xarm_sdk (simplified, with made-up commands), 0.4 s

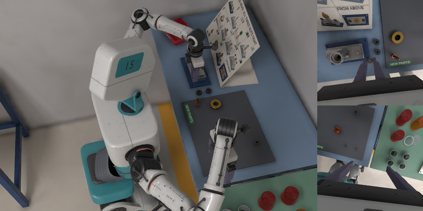R 320 -300 173, 0 0 -100, 0 -100 0, 128. L 426 211 78, 0 0 -100, -12 -99 0, 22. Base. Camera -43 -844 1425, 15 57 -81, 95 -32 -4
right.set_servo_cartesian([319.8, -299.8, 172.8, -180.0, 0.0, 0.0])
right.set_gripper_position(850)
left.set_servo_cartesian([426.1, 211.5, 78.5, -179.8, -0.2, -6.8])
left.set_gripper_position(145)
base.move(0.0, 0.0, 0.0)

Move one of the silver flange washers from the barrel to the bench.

right.set_servo_cartesian([319.5, -299.5, 172.7, -180.0, 0.0, 0.0])
left.set_servo_cartesian([392.3, 177.6, 21.0, -180.1, 0.0, -6.8])
left.set_gripper_position(93)
base.move(-0.1, 0.0, 0.0)
